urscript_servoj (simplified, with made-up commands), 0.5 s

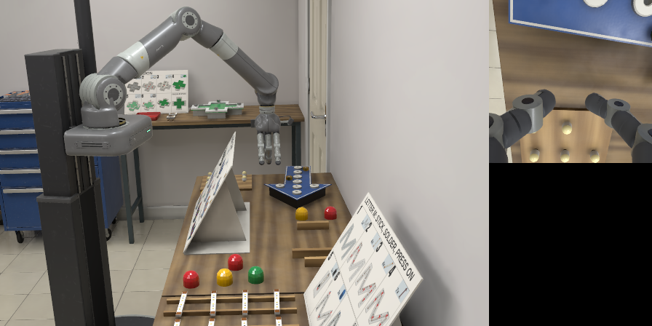R joints -55 53 -18 83 3 54 96, 527 423 106, 1 -4 -100, 20 -98 4, 31, tips 0 -28 176, 30 121 161, 0 26 178, -30 124 157. Torso joints 861. Base. Camera 873 -1678 700, -20 94 -28, 98 20 -3
servoj([-0.9604, 0.9331, -0.3131, 1.4561, 0.0469, 0.9487, 1.6738])
rq_move(203)
set_thumb([0.000, -0.028, 0.176])
set_index([0.030, 0.121, 0.161])
set_middle([0.000, 0.026, 0.178])
set_ring([-0.030, 0.124, 0.157])
set_torso([0.861])
set_base([0.000, 0.000, 0.0000])

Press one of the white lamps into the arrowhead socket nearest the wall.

servoj([-0.9885, 0.8102, -0.1853, 1.7545, -0.0346, 0.6952, 1.3542])
rq_move(202)
set_index([0.030, 0.126, 0.157])
set_middle([0.000, 0.027, 0.178])
set_ring([-0.030, 0.125, 0.157])
set_base([0.000, 0.000, 0.0001])
